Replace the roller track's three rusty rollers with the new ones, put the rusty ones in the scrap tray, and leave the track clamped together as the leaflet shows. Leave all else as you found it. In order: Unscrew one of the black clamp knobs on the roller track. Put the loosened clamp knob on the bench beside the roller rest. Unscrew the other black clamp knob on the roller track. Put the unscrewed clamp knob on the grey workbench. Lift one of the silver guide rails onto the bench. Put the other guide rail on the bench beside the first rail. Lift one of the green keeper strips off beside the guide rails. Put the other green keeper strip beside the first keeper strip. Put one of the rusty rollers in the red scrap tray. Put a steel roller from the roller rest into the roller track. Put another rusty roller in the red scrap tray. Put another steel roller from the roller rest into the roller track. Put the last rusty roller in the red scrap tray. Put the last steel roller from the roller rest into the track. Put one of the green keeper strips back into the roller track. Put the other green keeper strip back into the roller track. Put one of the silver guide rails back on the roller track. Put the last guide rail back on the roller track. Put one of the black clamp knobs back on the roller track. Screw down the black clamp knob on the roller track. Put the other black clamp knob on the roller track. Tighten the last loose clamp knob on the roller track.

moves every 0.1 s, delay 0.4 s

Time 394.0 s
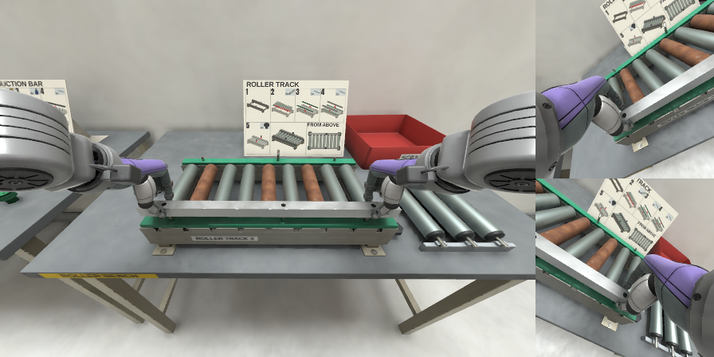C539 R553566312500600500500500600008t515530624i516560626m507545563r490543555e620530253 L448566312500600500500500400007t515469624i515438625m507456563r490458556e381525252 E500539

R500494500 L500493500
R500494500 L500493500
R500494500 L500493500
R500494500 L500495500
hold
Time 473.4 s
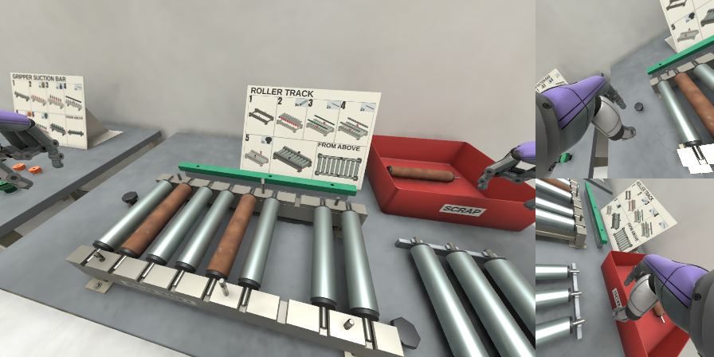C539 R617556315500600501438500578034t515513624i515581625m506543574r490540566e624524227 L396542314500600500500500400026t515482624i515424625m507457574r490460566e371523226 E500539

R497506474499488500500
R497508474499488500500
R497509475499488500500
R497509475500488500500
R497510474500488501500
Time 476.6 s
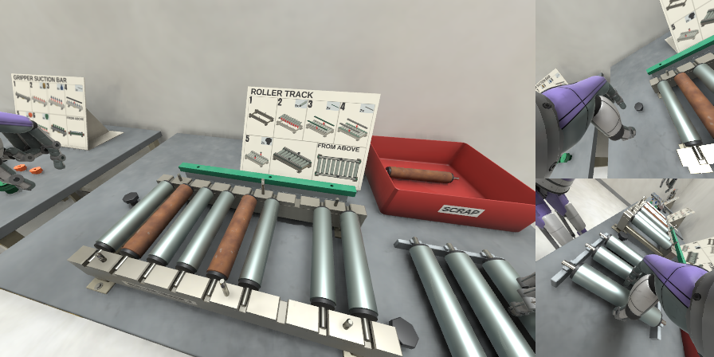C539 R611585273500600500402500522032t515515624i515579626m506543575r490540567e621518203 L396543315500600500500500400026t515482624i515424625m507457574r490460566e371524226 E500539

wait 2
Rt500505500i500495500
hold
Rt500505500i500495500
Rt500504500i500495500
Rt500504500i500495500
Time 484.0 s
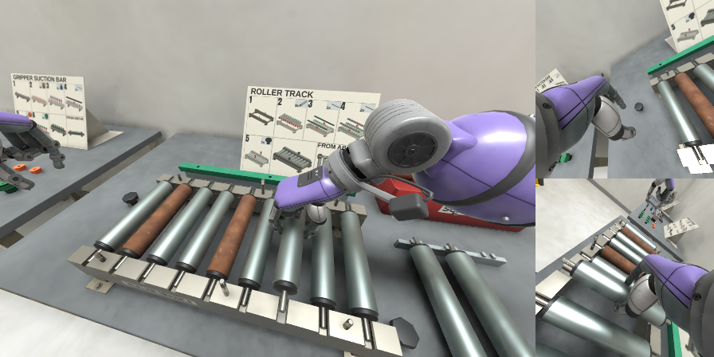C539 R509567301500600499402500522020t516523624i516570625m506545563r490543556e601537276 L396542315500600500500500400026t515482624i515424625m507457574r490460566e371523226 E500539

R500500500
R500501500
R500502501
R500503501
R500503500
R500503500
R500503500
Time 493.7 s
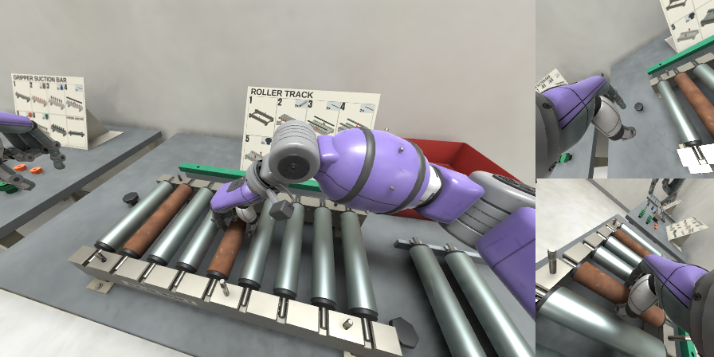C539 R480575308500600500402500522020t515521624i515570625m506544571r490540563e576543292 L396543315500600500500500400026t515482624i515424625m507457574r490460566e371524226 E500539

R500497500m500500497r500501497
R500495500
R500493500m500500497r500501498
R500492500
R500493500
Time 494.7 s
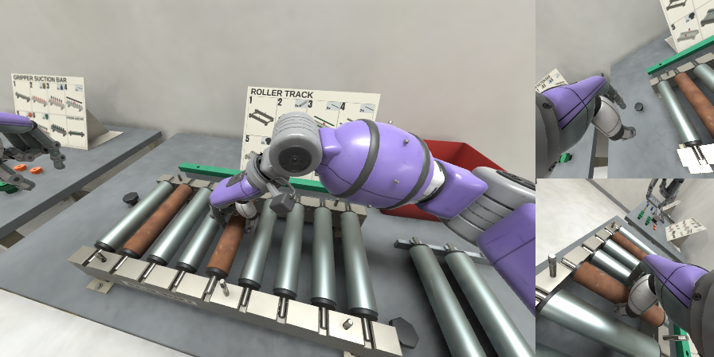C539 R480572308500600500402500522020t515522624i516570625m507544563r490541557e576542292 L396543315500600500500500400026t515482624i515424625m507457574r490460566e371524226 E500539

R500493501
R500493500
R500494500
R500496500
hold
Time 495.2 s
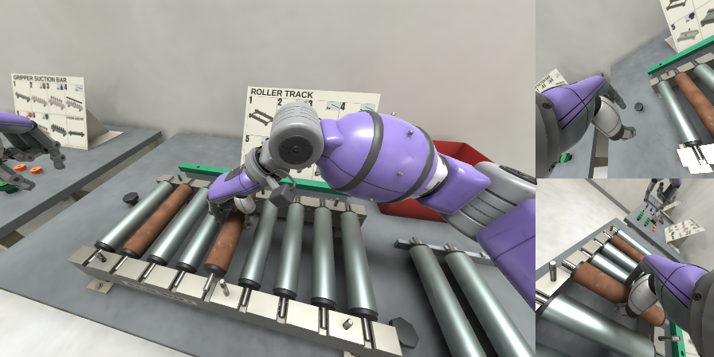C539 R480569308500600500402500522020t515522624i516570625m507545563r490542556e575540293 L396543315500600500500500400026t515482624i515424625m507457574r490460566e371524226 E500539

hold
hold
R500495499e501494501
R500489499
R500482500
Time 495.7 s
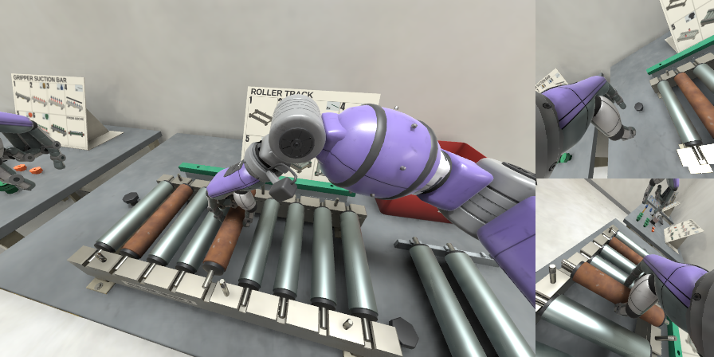C539 R480567308500600500402500522020t515522624i516570625m507545563r490542556e575539293 L396543315500600500500500400026t515482624i515424625m507457574r490460566e371524226 E500539

R501476500
R507471499501501500500
R515469498501503500500
R529477497500506500500
R542487496499508500500
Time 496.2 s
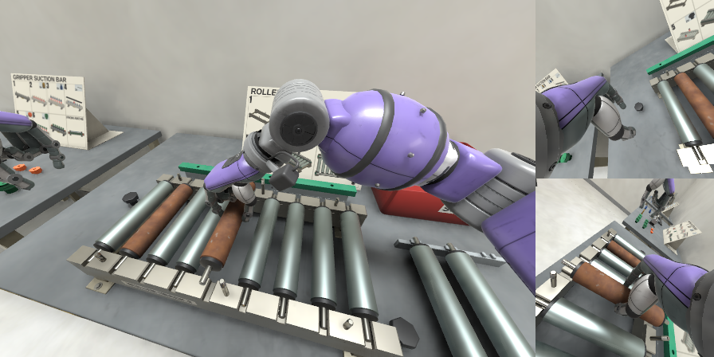C539 R480561308500600500402500522020t515522624i516570625m507545563r490542556e575536294 L396542315500600500500500400026t515482624i515424625m507457574r490460566e371523226 E500539

R547495495499508500500e541497476
R548498494500508500500
R548499493500509499500
R548499494500509499500
R548499494499509499500
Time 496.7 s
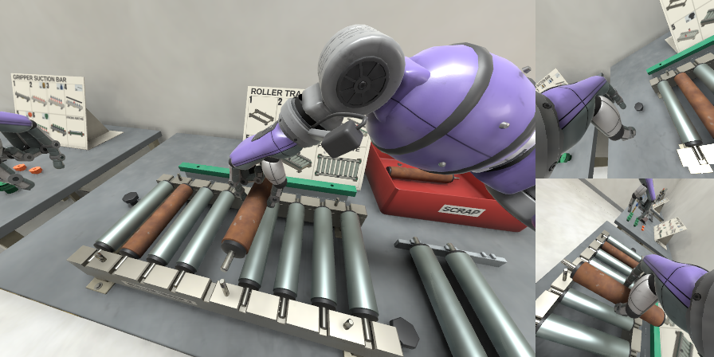C539 R495550306499600500405499531020t515522624i516570625m507545563r490542556e584530290 L396542315500600500500500400026t515482624i515424625m507457574r490460566e371523226 E500539

R548499495499508500500
R548500495500508500500e531495454
R548500494500509499500
R549499494500509499500
R548498496500509500500
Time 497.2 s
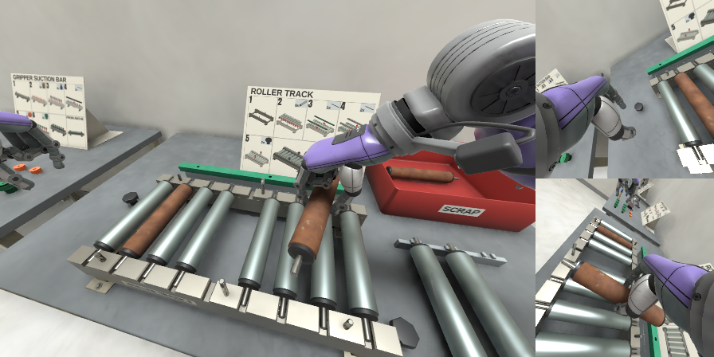C539 R522550303500600500412500547020t515522624i516570625m507545563r490542556e606530271 L396542315500600500500500400026t515482624i515424625m507457574r490460566e371523226 E500539

R545499501499510500500t504529491r500501500
R543500506499511500500
R540501510500512499500
R537501514500513499500
R535501516500514500500
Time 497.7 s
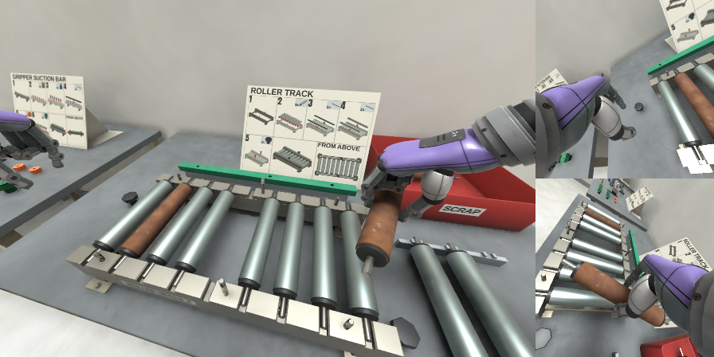C539 R548549300500600501421499561020t515522624i516570625m507545563r490542556e621527244 L396542314500600500500500400026t515482624i515424625m507457574r490460566e371523226 E500539

R534501517500514500500
R534501517500513499500
R533500517500513499500
R534500517500514500500
R534501517500513500500
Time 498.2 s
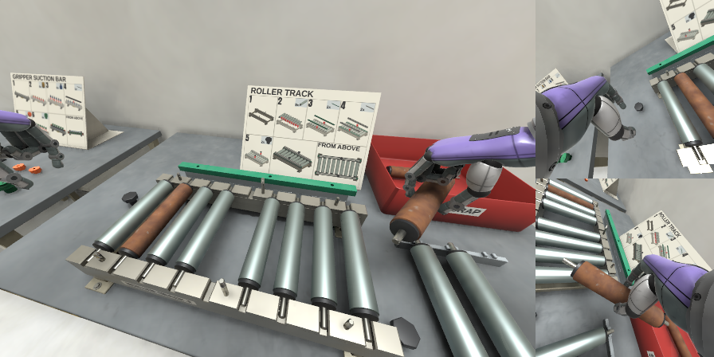C539 R569550307499600500438500579020t516522624i516570625m507545563r490543556e624524230 L396542314500600500500500400026t515482624i515424625m507457574r490460566e371523226 E500539

R534501517500513499500
R533500517501513499500
R534500517501514499500
R534500517500514500500
R534500518500514500500
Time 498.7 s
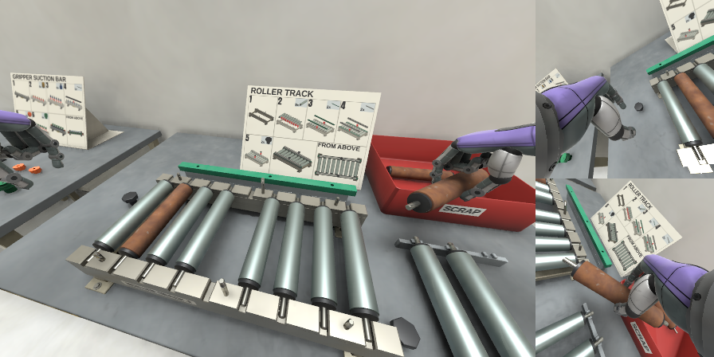C539 R588551317500600499460500591020t516522624i516570625m507545563r490543556e624524229 L396542314500600500500500400026t515482624i515424625m507457574r490460566e371523226 E500539

R532501519500513499500e498500511
R531501522500513499500
R527502527501512499500
R522504534501512499500
R518504540501511500500e489506538
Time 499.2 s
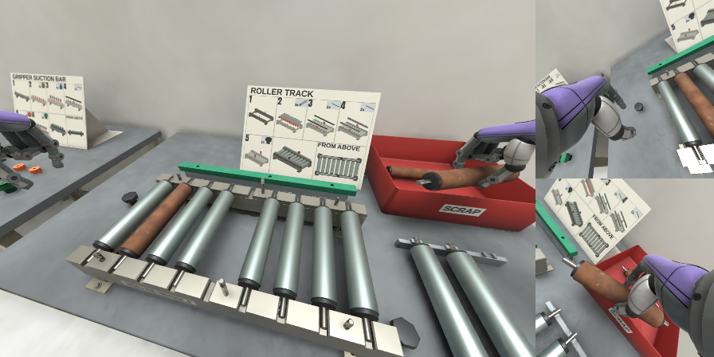C539 R607552327500600500485500599020t516522624i516570625m507545563r490543556e623525233 L396542314500600500500500400026t515482624i515424625m507457574r490460566e371523226 E500539

R515505543501510500500
R513509543501509499500
R510523536500508499500
R507537527500506499500
R504542514501503499500
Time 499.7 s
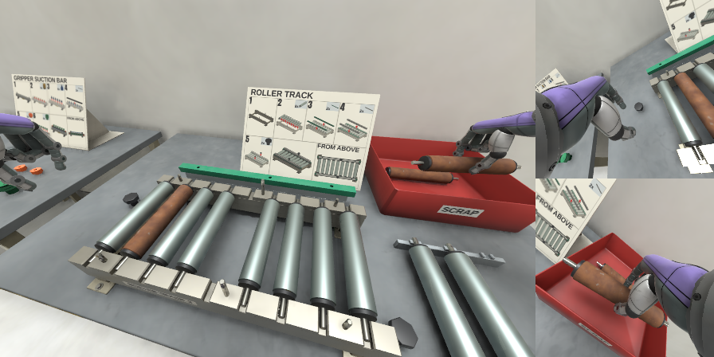C539 R623562343499600500508500600020t516522624i516570625m507545563r490543556e621535246 L399549316500600500499500400026t515482624i515424625m507457574r490460566e373529227 E500539

R501539504
R499533499e503509494
R499525500
R499516501
R499511500
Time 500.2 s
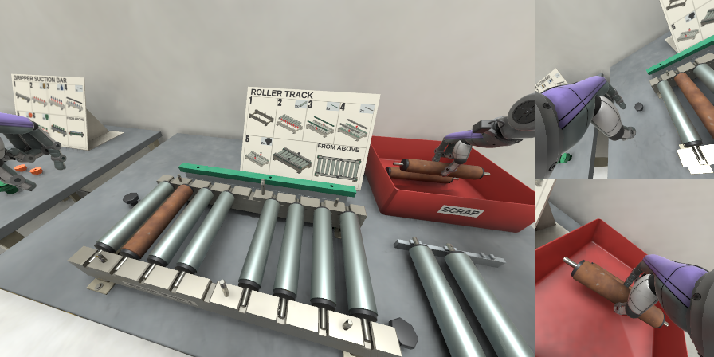C539 R628579357499600499519501598020t517522624i516570625m507545563r490543556e614541261 L399549316500600500499500400026t515482624i515424625m507457574r490460566e373529227 E500539

R500505500
hold
Rt501529491
hold
hold
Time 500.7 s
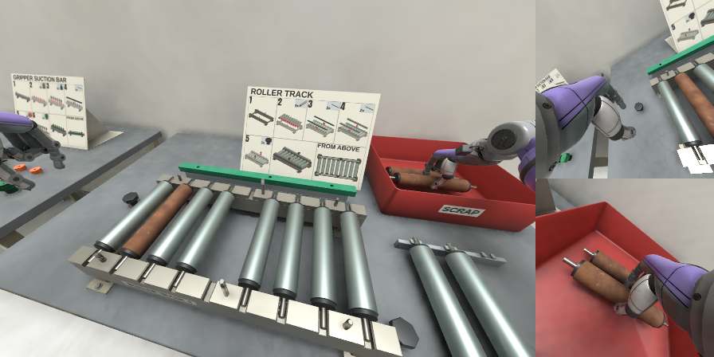C539 R624584359500600500517500598020t517522624i516570625m507545563r490543556e613538261 L396543315500600500500500400026t515482624i515424625m507457574r490460566e371524226 E500539

R500500500
R500502500
R500503500
R500502500
R500502500
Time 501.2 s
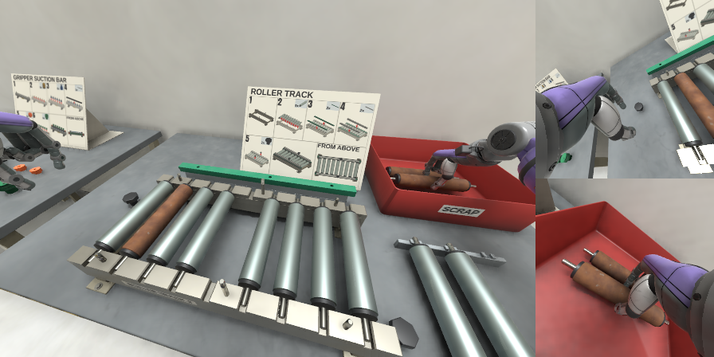C539 R625584359500600500517500598020t515522624i516570625m507545563r490543556e612539261 L396543315500600500500500400026t515482624i515424625m507457574r490460566e371524226 E500539

R500502499
R500502499
R500502500
R500502500
R500502500
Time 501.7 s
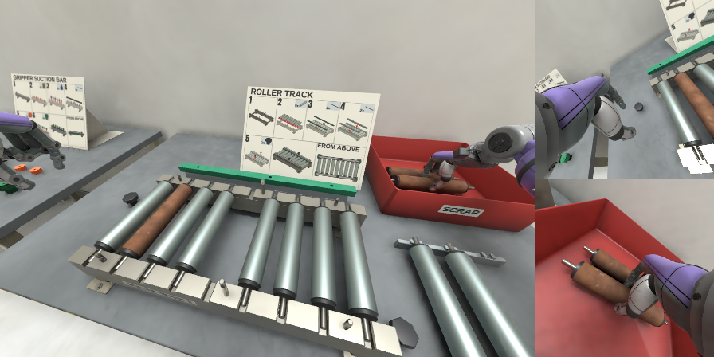C539 R625586359500600500517500598020t515522624i516570625m507545563r490543556e612539261 L396543315500600500500500400026t515482624i515424625m507457574r490460566e371524226 E500539

R500502500
R500502500
R500502500
R500503500
R500503500
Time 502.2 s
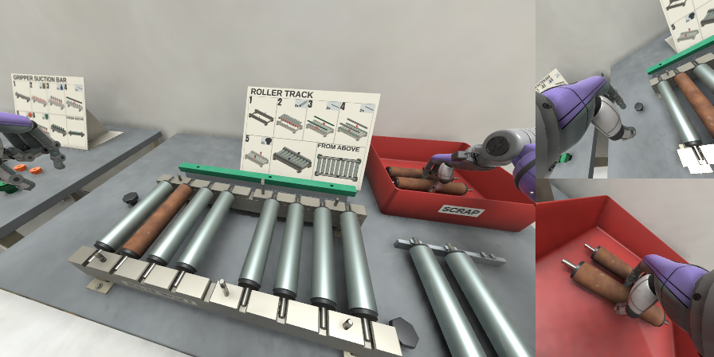C539 R625587359500600500517500598020t515522624i516570625m507545563r490543556e612540261 L396543315500600500500500400026t515482624i515424625m507457574r490460566e371524226 E500539

R500499500
hold
Rt504529491i503473491
hold
hold
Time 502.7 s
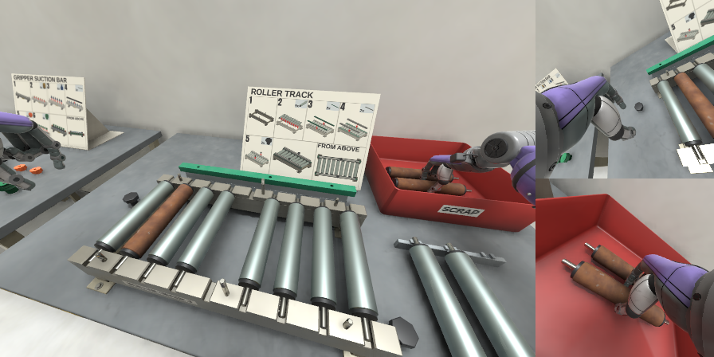C539 R625588359500600500517500598020t515522624i516570625m507545563r490543556e612540261 L396543315500600500500500400026t515482624i515424625m507457574r490460566e371524226 E500539

hold
R500500500t502518496i503484496
Rt500503500i500497500
Rt500499500i500501500
Rt500499500i500501500
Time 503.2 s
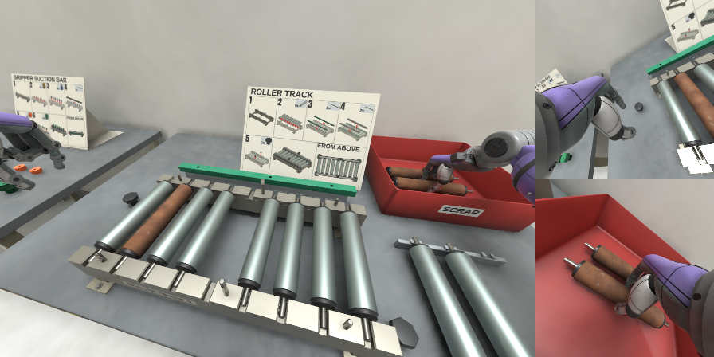C539 R625588359500600500517500598021t516521624i515570625m507545563r490543556e612540261 L396543315500600500500500400026t515482624i515424625m507457574r490460566e371524226 E500539

Rt500499500i500502500
Rt500498500i500502500
Rt500495500i500506500m500499503r500499503
Rt499496500i500504500m500499507r500499505
Rm500499509r500499505
Rt499500500r500499505
Rm500500505r500499505
Rr500499504
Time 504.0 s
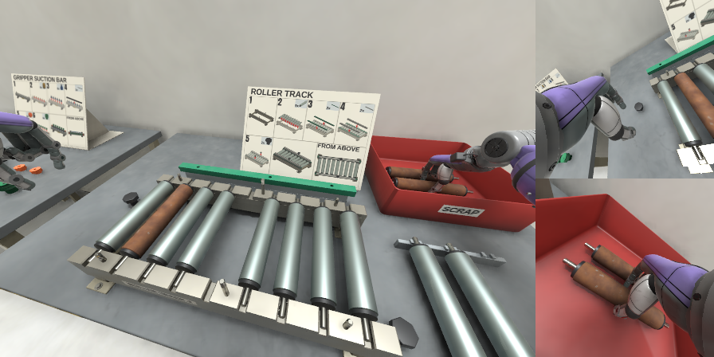C539 R625588359500600500517500598028t516517625i515576625m507544564r490543557e612540261 L396543315500600500500500400026t515482624i515424625m507457574r490460566e371524226 E500539

Rt500501500r500499503
hold
hold
R500496499t500498500i500502500
R500492499
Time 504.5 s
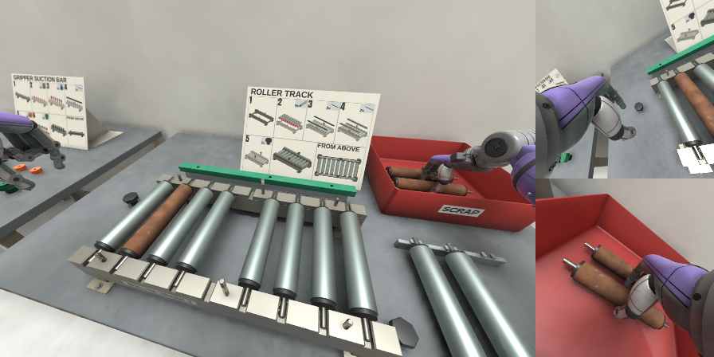C539 R625588359500600500517500598029t515516625i515577625m507543574r490541565e612540261 L396543315500600500500500400026t515482624i515424625m507457574r490460566e371524226 E500539

R500487500
R499481500
R499474500
R500469499
R499464495500499500500
R498461489500498500500
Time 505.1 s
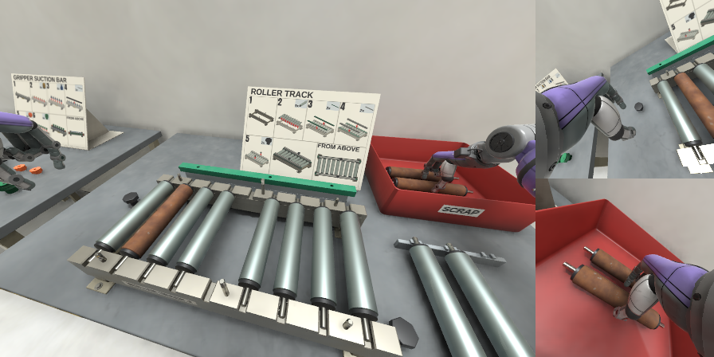C539 R625584359500600500517500598032t515514625i515579625m507543574r490540566e612539261 L396543315500600500500500400026t515482624i515424625m507457574r490460566e371524226 E500539

R496463483500496500500
R495470480499494500500
R493479478499491500500
R492490478500489500500
R493497478500488500500
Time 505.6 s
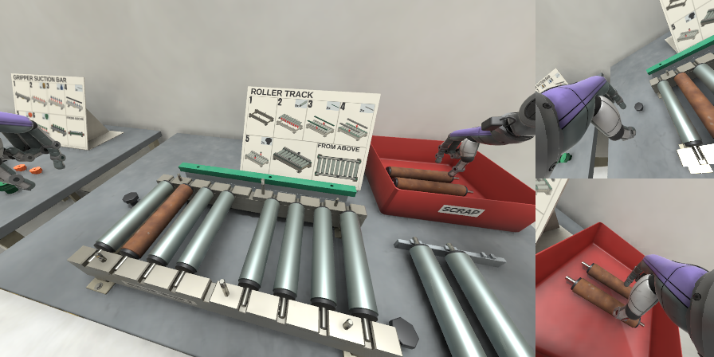C539 R624565355500600501515499599032t515514625i515579625m507543574r490540566e614534259 L396543315500600500500500400026t515482624i515424625m507457574r490460566e371524226 E500539

R493499478500487501500
R492501479499487501500
R492501479499487500500
R492500479500487501500
R493500479500487501500
